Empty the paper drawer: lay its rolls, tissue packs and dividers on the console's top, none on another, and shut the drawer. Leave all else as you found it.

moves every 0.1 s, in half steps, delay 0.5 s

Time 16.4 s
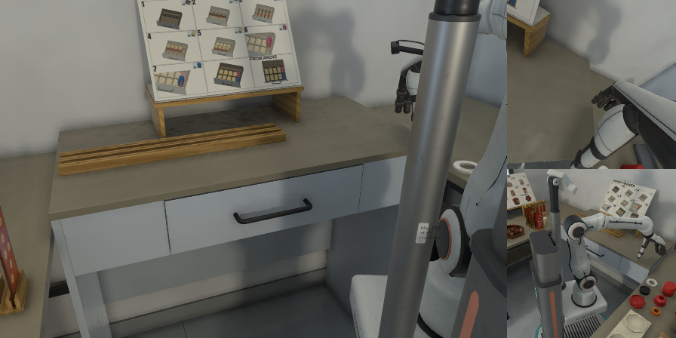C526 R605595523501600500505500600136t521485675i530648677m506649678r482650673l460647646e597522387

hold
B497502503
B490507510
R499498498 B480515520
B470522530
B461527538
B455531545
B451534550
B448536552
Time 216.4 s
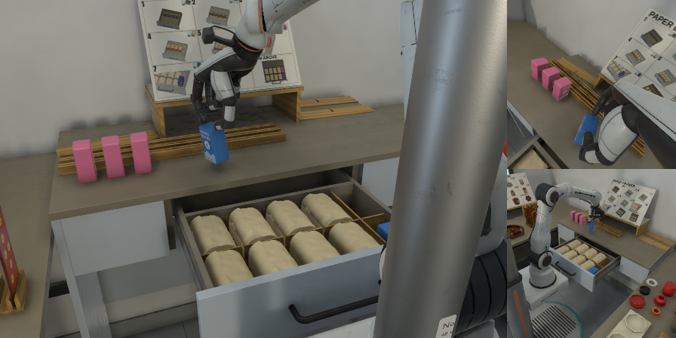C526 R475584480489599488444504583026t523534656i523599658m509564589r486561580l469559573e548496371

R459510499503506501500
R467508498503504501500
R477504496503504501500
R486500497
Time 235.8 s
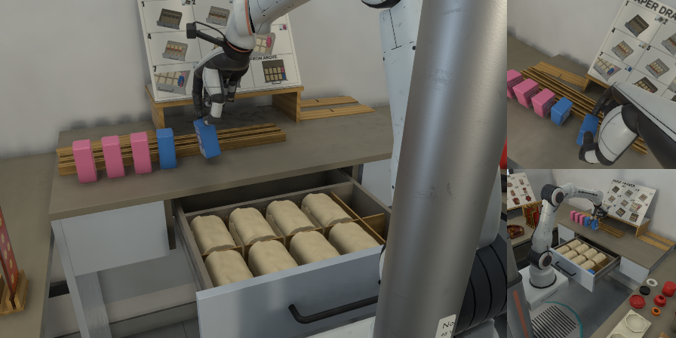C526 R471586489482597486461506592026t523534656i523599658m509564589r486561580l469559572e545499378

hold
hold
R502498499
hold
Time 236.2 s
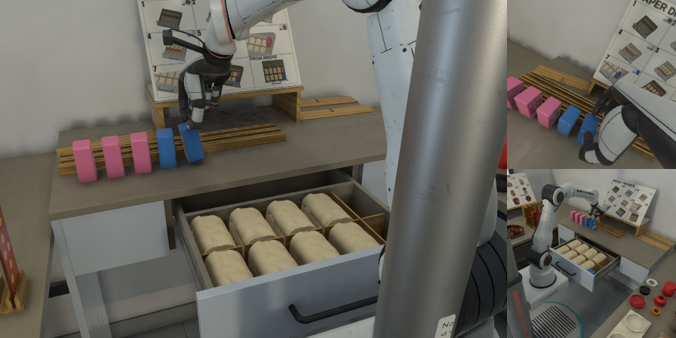C526 R462588489481598488465504593026t523534656i523599658m509564589r486561580l469559572e541500380

hold
hold
R504498499
R504496499
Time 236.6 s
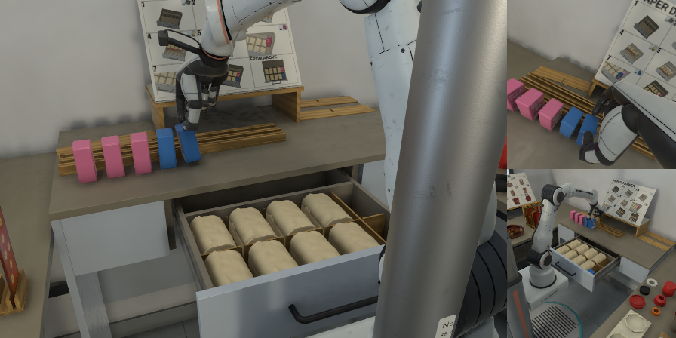C526 R461588489481597488465504594026t523534656i523599658m509564589r486561580l469559572e540500380

R504496499
hold
hold
R503502497503500507500
R503504497506500515500
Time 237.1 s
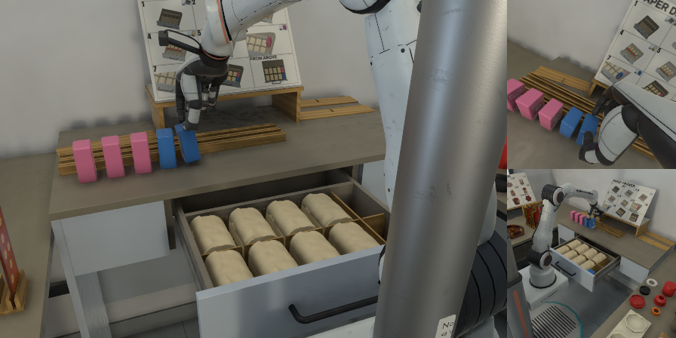C526 R461588489481597488465504594026t523534656i523599658m509564589r486561580l469559572e540500380

R505504496507500519500
R506504498507500517500
R506502498504500511500
R504500499
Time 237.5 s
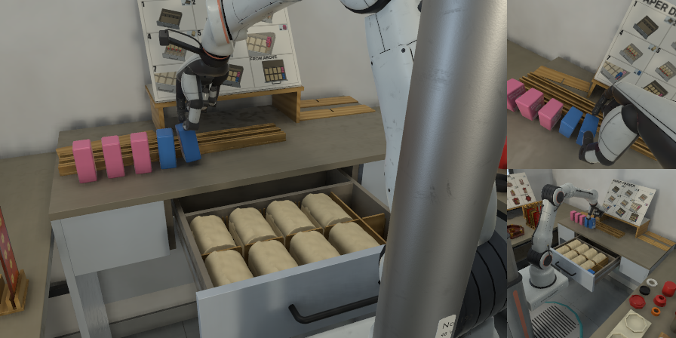C526 R461588489481597489465504594026t523534656i523599658m509564589r486561580l469559572e540500380

hold
hold
hold
R502502499
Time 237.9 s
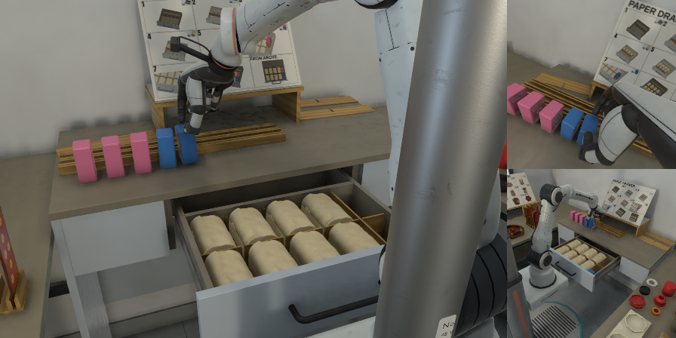C526 R461589489470595493465496594026t523534656i523599658m509564589r486561580l469559572e543499377

R502504499
R501506497
R503506497
R501508497t500505497i501495497
R502496499
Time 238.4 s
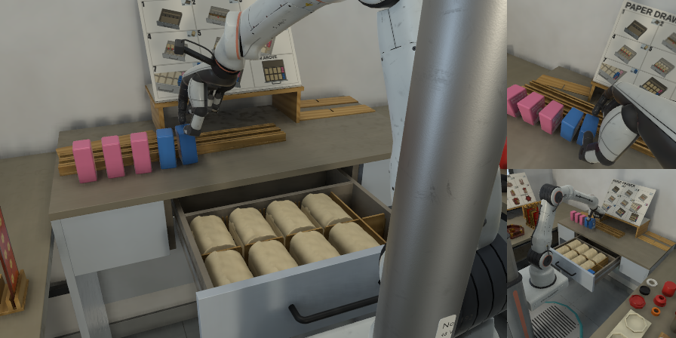C526 R461589489468594494465494594026t523534656i523599658m509564589r486561580l469559572e544499377

hold
hold
hold
hold
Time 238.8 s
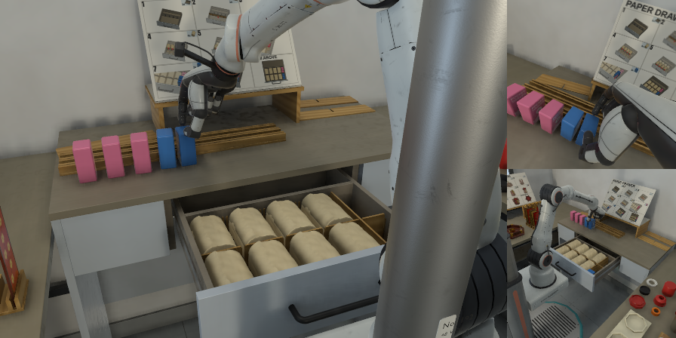C526 R461591489468594494465494594026t524535655i523600658m509564589r486561580l469559572e543499377

hold
R501496497t500503499i500497499
R501494497t500501500i500499500
R501490497t500499500i500501500
R501484497t500498500i500502500
R501480497t500497500i500503502
R501476497t498494507i498505508m500499505r500498503l501498503
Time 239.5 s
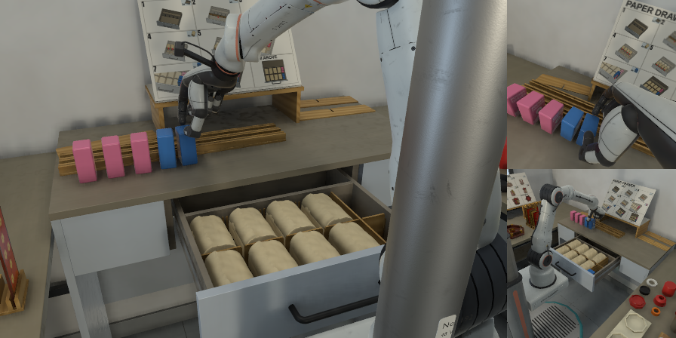C526 R461590489468594494465494594026t524534655i523600657m509564589r486561580l469559572e543499377

R501464497t496495509i498505509m500499508r500496505l500499505
R501456497t497497507m500500508r500498509l501496506
R501468497t498500502m500500508r500499505l501498507
Rt499500501m500499507r500500503l501500505
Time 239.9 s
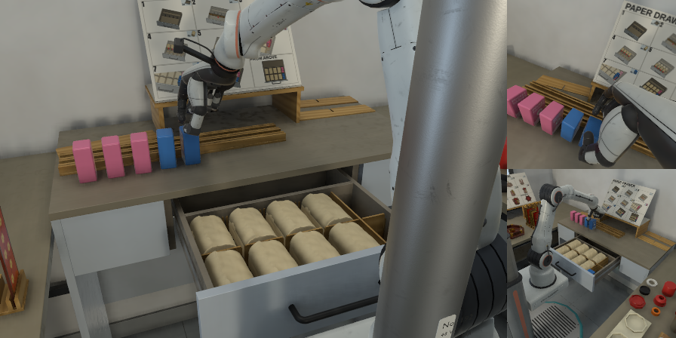C526 R461588489468594494465494594028t523533655i523601657m509564589r486561580l469559572e544499377

R502498499m500499506r500500503l500501504
Rt502498501
R504498499t503501496i501497495m500500502r500500505l501499503
R509498494499498498500t502502499i501497499m500500501r500500503l501499501
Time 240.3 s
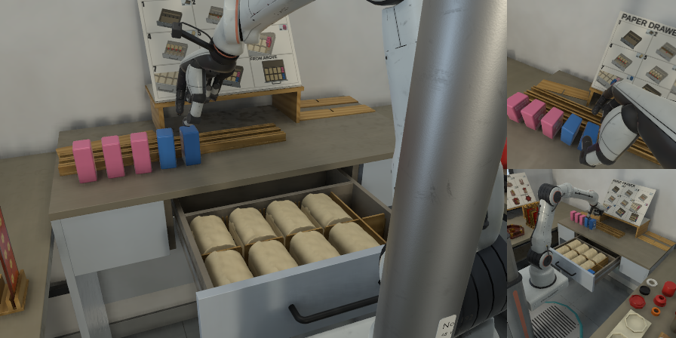C526 R460581489468594494465494594036t520527663i521607666m509563598r486558587l469556578e545498375

R515498490501494497500t501502497i501499497r500500502l501500501
R528496483504490494500t500502500i500499500
R540496476506484489500t500504499i500496499m500500497r500500498l500501498
R550496469507478484500t500500499i500500499m500500501r500500501l499500500
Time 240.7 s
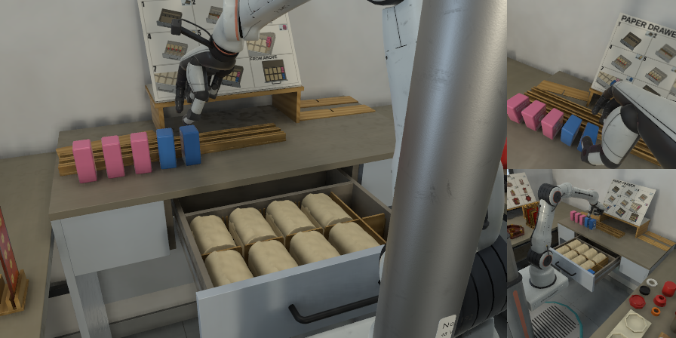C526 R460580489468594494465494594036t521527664i521607666m509562605r486558591l469556583e545498375

R556500467507476484500i500501498m500500501l500500501
R560498468507476484500
R562498467506474483500l501500500
R560498466506474483500t500499500
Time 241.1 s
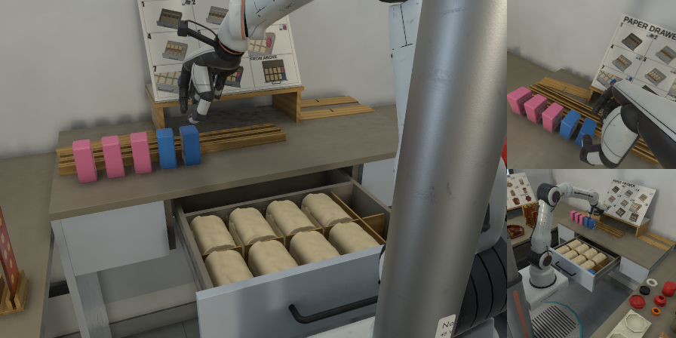C526 R465580486472596494460494591032t522530661i522604663m509562605r486557593l470556585e546497373

R560502461506474483500
R561502463504476483500
R565504463503474486500
R569510462498472490500
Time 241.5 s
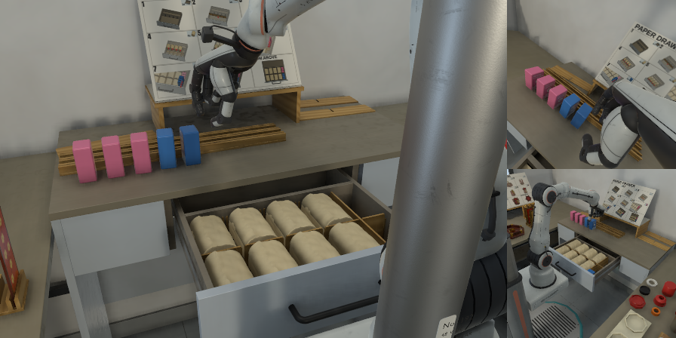C526 R478580479484599496443494582032t522530660i522604661m509562606r486557594l470556585e551495366

R576514459495470493500
R580516458494468496500
R583518454493468498500
R583522454493468498500
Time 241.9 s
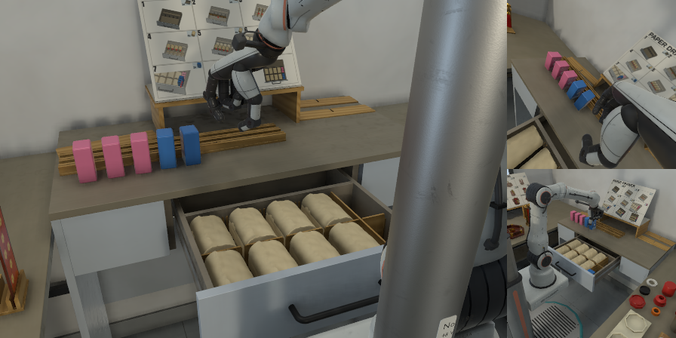C526 R491581472496600500428497570033t522529660i522604661m509562606r486557594l470556585e555493358

R585522454492468497500
R583520454490468497500
R586520455490468497500
R583520454490468497500
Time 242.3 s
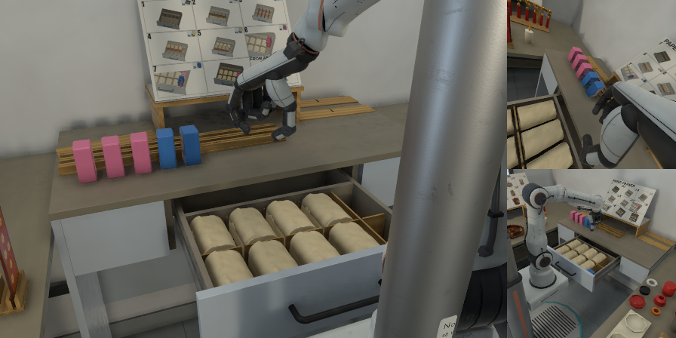C526 R508584462500600499414501551033t522529660i522604661m509562606r486557594l470556585e557493353

R579520454490468496500
R579522456490468496500
R582524457490468497500
R582524457490468497500
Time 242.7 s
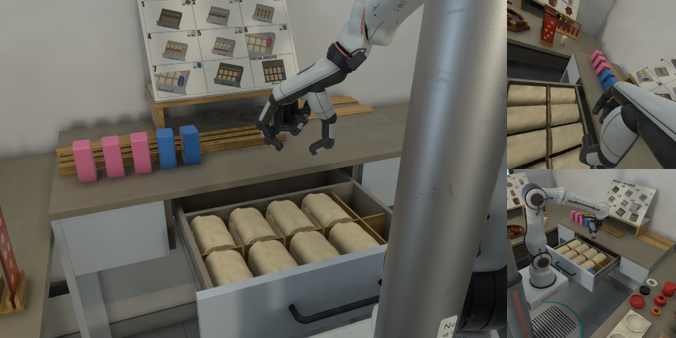C526 R526589452501600496404502529033t522529660i522604661m509562606r486557594l470556585e558493351

R579522456490468496500
R577524456490470496500
R573530462491472495500
R567538469492476497500
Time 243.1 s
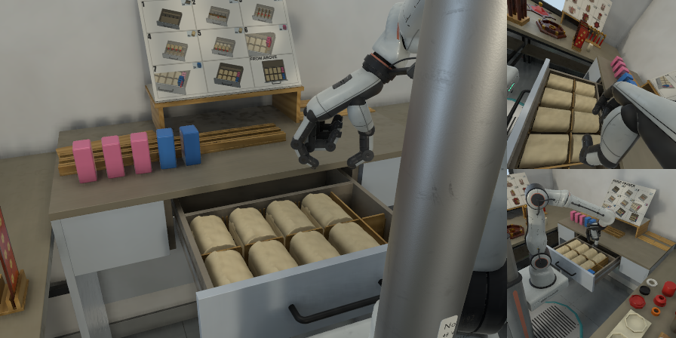C526 R543593442503600494400503505033t522529660i522604661m509562606r486557594l470556585e559493354

R561546474492480497500
R553550481492486497500
R544550487494488496500
R531546492497492497500
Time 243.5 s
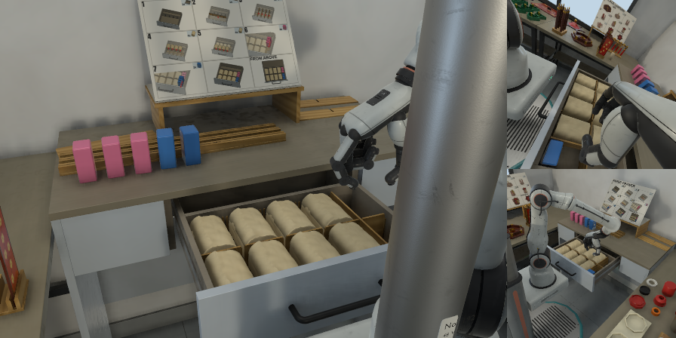C526 R560599432505599491402504482033t522529660i522604661m509562606r486557594l470556585e561493358

R517540493
R507532497499498498500
R503524497
R499516498
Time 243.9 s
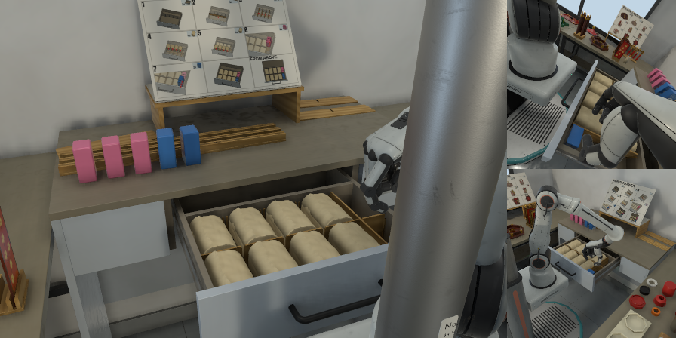C526 R573609427507599488405503469033t522529660i522604661m509562606r486557594l470556585e565495365

R499510498
hold
hold
hold
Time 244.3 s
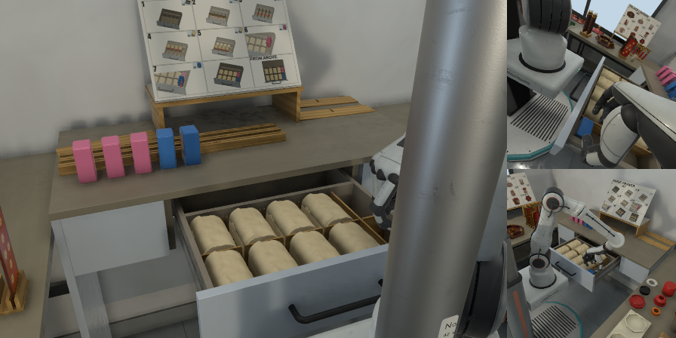C526 R576617426508599487406503466033t522529660i522604661m509562606r486557594l470556585e568496371

hold
hold
R498500501
hold
hold
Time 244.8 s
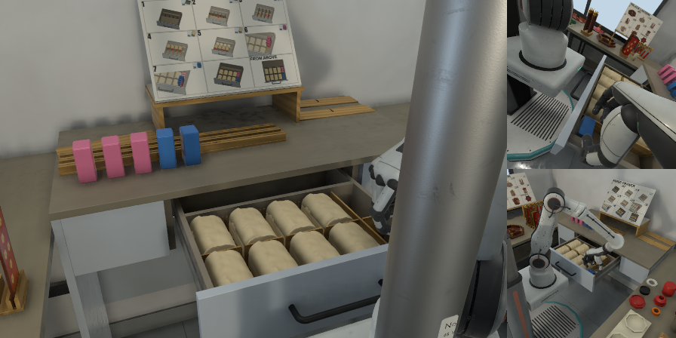C526 R576619426509599487406504466033t522529660i522604661m509562606r486557594l470556585e568497373

hold
R499502498
R499506498
R501510497
R502510499
R500508500501498497500
R498508501
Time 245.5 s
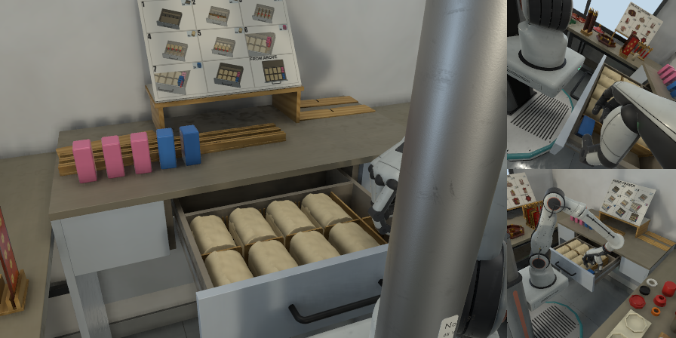C526 R576619426509599487406504466033t522529660i522604661m509562606r486557594l470556585e568497373

R498506501500500500500
R500504500
R499504498
R499506498
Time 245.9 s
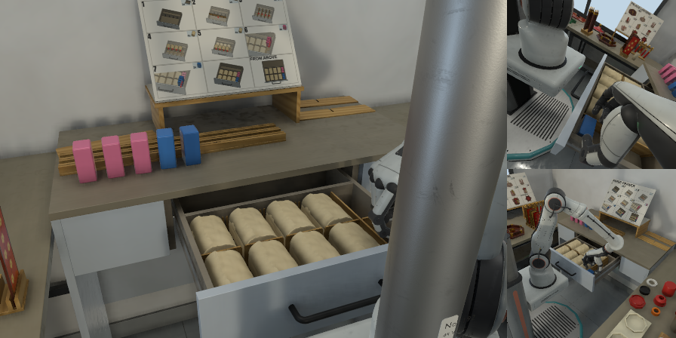C526 R576621426509599487406504466033t522529660i522604661m509562606r486557594l470556585e569497374

R501508497
R501508497
R499498498
R499498498
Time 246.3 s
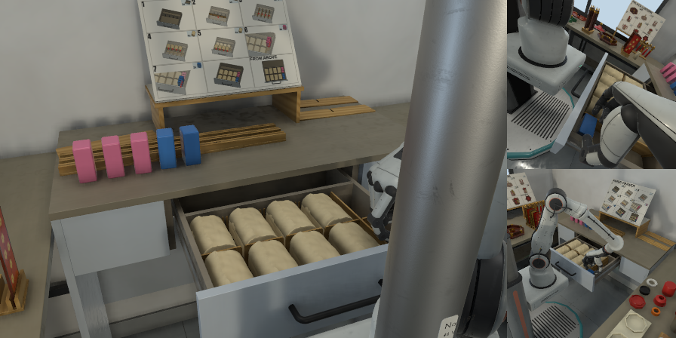C526 R576623426510599487406505465033t522529660i522604661m509562606r486557594l470556585e569497375

hold
hold
hold
hold
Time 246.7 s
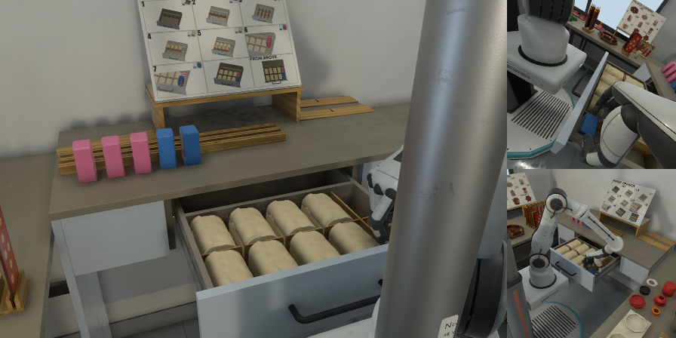C526 R576624426510599487406505465032t522529659i522604661m509562606r486557594l470556585e569497375

R499502498t501502497i501498497
R500504496t500502499i500498499m500500499r500500499
R500504496t500505499i500496499m500500496r500500496l500500497
R499504498t501506499i501494499m500499495r500500496l501500496
R500504500m500500495r500500496
Rt500501500i500499500m500500495r500500496l501501496
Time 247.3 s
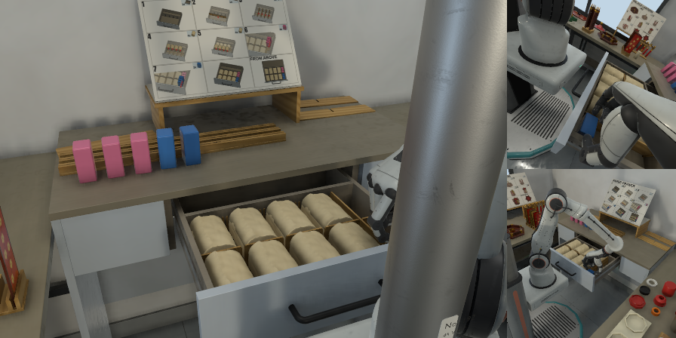C526 R576624426510599487406505465032t522529660i522604661m509562606r486557594l470556585e569497375

Rm500500496r500500496
Rt500502499i500499499m500500496r500501496l500501497
Rm500501497l499501498
Rr499502498
